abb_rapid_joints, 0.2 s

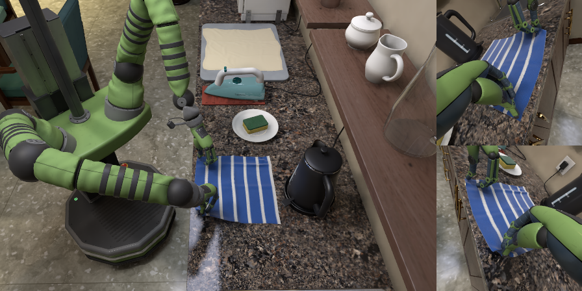R joints 0 61 32 70 -19 51 -62, 694 51 41, 0 -5 -100, 1 100 -5, 0, tips 14 36 146, 23 47 143, 6 50 143. L joints -28 20 -27 137 -137 15 133, 520 215 23, -2 0 -100, -100 1 2, 25, tips 15 -22 147, 23 -62 144, 6 -62 144. Torso joints 481. Camera 1096 -303 991, -45 47 -76, 72 70 1
T_ROB_R: MoveAbsJ [-0.3,60.6,32.4,69.8,-19.0,50.7,-61.7], vmax, fine, tool0;
T_ROB_R: g_MoveTo 0.0;
T_ROB_R: Set_thumb [14.4,35.6,146.0];
T_ROB_R: Set_index [23.2,47.4,143.2];
T_ROB_R: Set_middle [6.1,49.6,142.9];
T_ROB_L: MoveAbsJ [-27.7,20.3,-26.8,136.8,-137.1,14.9,133.2], vmax, fine, tool0;
T_ROB_L: g_MoveTo 24.9;
T_ROB_L: Set_thumb [14.9,-21.8,146.5];
T_ROB_L: Set_index [23.2,-61.6,143.6];
T_ROB_L: Set_middle [6.1,-61.7,143.8];
Set_torso [480.5];

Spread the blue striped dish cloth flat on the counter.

T_ROB_R: Set_thumb [16.3,50.3,144.6];
T_ROB_R: Set_index [20.9,40.8,140.5];
T_ROB_R: Set_middle [5.9,46.5,141.4];
T_ROB_L: MoveAbsJ [-26.2,20.6,-25.5,136.9,-138.6,15.4,134.4], vmax, fine, tool0;
T_ROB_L: g_MoveTo 26.4;
T_ROB_L: Set_thumb [14.9,-19.9,146.1];
T_ROB_L: Set_index [23.3,-62.1,143.6];
T_ROB_L: Set_middle [6.0,-62.2,143.8];
